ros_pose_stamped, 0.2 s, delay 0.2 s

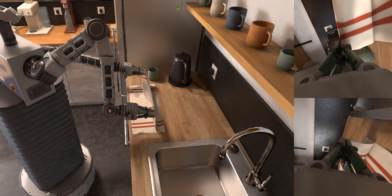R 333 -741 131, 72 -66 -23, -17 15 -97, 2. L 650 -421 124, 60 -78 -20, -13 16 -98, 2. Camera -359 -1255 898, 62 49 -61, 63 -78 1
right_pose: {position: {x: 0.3334, y: -0.7408, z: 0.1312}, orientation: {x: -0.317, y: 0.717, z: -0.569, w: 0.250}}
right_gripper: {position: 0.0016}
left_pose: {position: {x: 0.6502, y: -0.4211, z: 0.1241}, orientation: {x: -0.252, y: 0.733, z: -0.599, w: 0.201}}
left_gripper: {position: 0.0017}

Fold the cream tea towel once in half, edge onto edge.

right_pose: {position: {x: 0.3037, y: -0.7147, z: 0.0910}, orientation: {x: -0.314, y: 0.729, z: -0.558, w: 0.241}}
right_gripper: {position: 0.0000}
left_pose: {position: {x: 0.6220, y: -0.3936, z: 0.0860}, orientation: {x: -0.282, y: 0.741, z: -0.570, w: 0.213}}
left_gripper: {position: 0.0000}
